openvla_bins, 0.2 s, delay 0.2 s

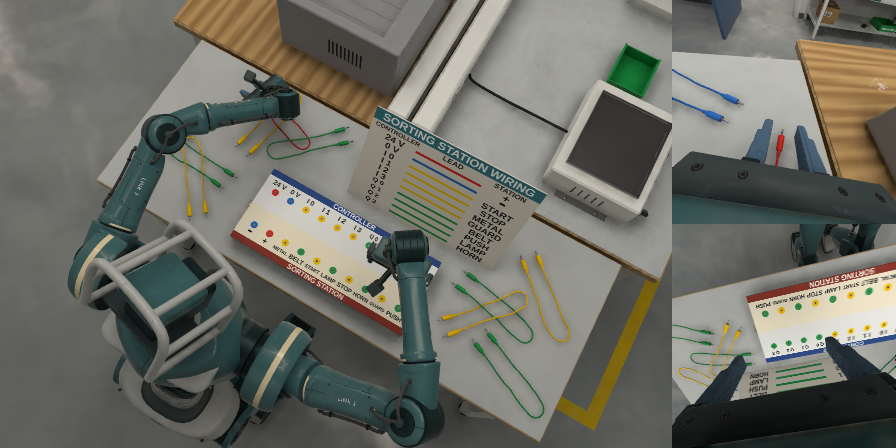R 130 101 1298, -1 28 96, -87 -47 13, 110. L -228 -359 1609, -53 -35 77, 73 -66 20, 32. Base. Camera 1511, 1 -28 -96

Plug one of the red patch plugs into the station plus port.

128 128 128 128 128 128 255 128 128 128 128 128 128 73 128 128 128
